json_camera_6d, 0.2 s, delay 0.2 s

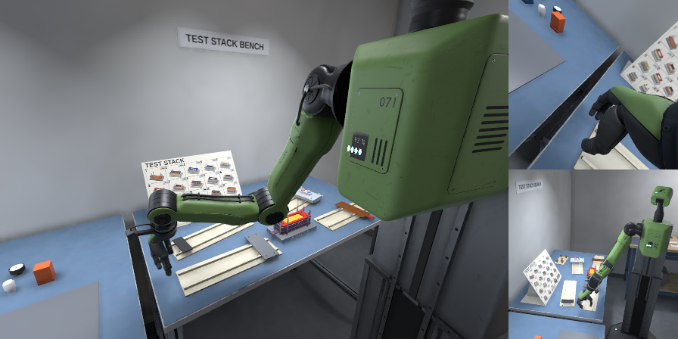R -258 283 669, 20 97 16, -60 -1 80, 46, tips 15 17 124, 24 78 126, 7 77 125, -10 40 66. Base. Camera 559, 1 -95 -32
{"arm": {"position": [-0.258, 0.283, 0.669], "rotation": [-0.772, 0.252, -0.584, -0.605, -0.008, 0.796], "gripper": 0.046, "thumb": [0.015, 0.017, 0.124], "index": [0.024, 0.078, 0.126], "middle": [0.007, 0.077, 0.125], "ring": [-0.010, 0.040, 0.066]}, "base": [0.000, 0.000, 0.000]}

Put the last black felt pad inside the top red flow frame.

{"arm": {"position": [-0.267, 0.276, 0.724], "rotation": [-0.962, 0.176, -0.210, -0.230, -0.104, 0.968], "gripper": 0.047, "thumb": [0.015, 0.016, 0.124], "index": [0.024, 0.078, 0.126], "middle": [0.007, 0.078, 0.125], "ring": [-0.010, 0.040, 0.066]}, "base": [0.000, 0.000, 0.000]}
